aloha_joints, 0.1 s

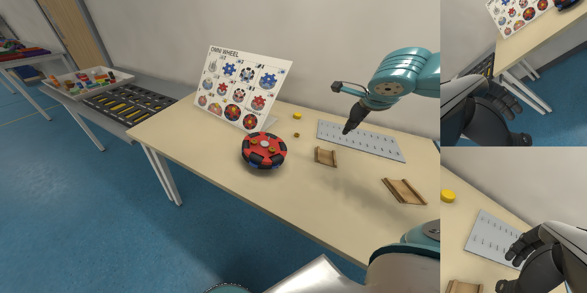R joints 41 115 -32 121 69 -80 97, 383 -569 122, 1 -3 -100, 30 -95 3, 31, tips 15 24 124, 24 69 125, 7 70 125. L joints -9 75 59 131 104 -90 0, 363 361 173, 0 0 -100, -82 58 0, 31, tips 15 -24 125, 24 -70 126, 6 -70 125. Torso joints 206. Base. Head -23 44. Camera 188 -31 413, 66 -27 -70, -38 -92 0
[-0.162, 1.304, 1.035, 2.292, 1.817, -1.564, 0.003, 0.33, 0.015, -0.024, 0.125, 0.024, -0.070, 0.126, 0.006, -0.070, 0.125, 0.721, 2.005, -0.567, 2.119, 1.199, -1.397, 1.693, 0.32, 0.015, 0.024, 0.124, 0.024, 0.069, 0.125, 0.007, 0.070, 0.125, 0.206, 0.000, 0.000, 0.000, -0.394, 0.773]

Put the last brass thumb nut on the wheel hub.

[-0.162, 1.304, 1.035, 2.292, 1.817, -1.564, 0.003, 0.33, 0.015, -0.024, 0.125, 0.024, -0.070, 0.126, 0.006, -0.069, 0.125, 0.773, 2.008, -0.653, 2.112, 1.174, -1.167, 1.436, 0.33, 0.015, 0.024, 0.124, 0.024, 0.070, 0.125, 0.007, 0.070, 0.125, 0.206, 0.000, 0.000, 0.000, -0.391, 0.773]
